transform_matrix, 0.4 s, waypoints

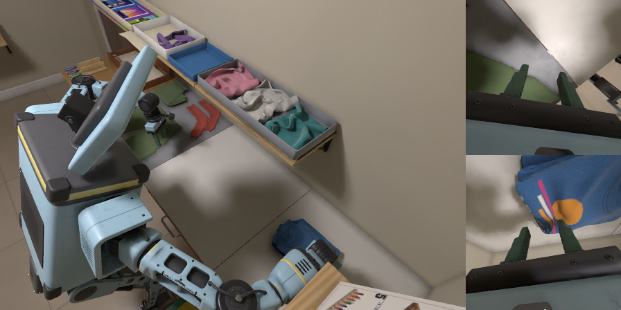R 568 -625 868, 45 -3 -89, 0 100 -4, 48. L 407 251 882, 0 -17 -98, -82 -56 10, 50. Base. Camera 63 -659 1831, 44 49 -75, 77 -64 3
right matrix: -0.894 -0.004 0.449 0.568 -0.019 0.999 -0.030 -0.625 -0.449 -0.035 -0.893 0.868; gripper: 0.048
left matrix: 0.572 -0.820 -0.001 0.407 -0.808 -0.563 -0.174 0.251 0.142 0.100 -0.985 0.882; gripper: 0.050
base: 0.000 0.000 0.000

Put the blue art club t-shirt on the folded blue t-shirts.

right matrix: -0.894 -0.005 0.448 0.561 -0.157 0.940 -0.304 -0.589 -0.420 -0.342 -0.841 0.896
left matrix: 0.571 -0.821 -0.003 0.407 -0.809 -0.562 -0.172 0.251 0.140 0.101 -0.985 0.882
